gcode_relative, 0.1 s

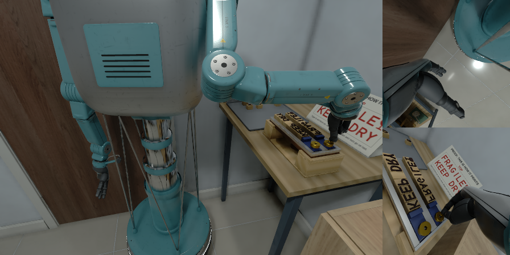R -116 -583 908, 0 -1 -100, 65 -76 1, 0, tips 9 53 119, 17 54 123, 7 44 71. L -74 278 542, -82 -3 -57, -54 -29 79, 96, tips 15 12 123, 21 -106 124, 4 -106 125. Base. Camera -648 -204 1268, 85 8 -52, 8 -100 -3

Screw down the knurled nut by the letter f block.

T1 G91 G1 X-0.1 Y-0.9 Z2.2 A-0.2 B0.0 C3.0 S11.5
T1 M100 (thumb) -0.5 -6.9 1.2
T1 M100 (index) -0.6 6.8 0.5
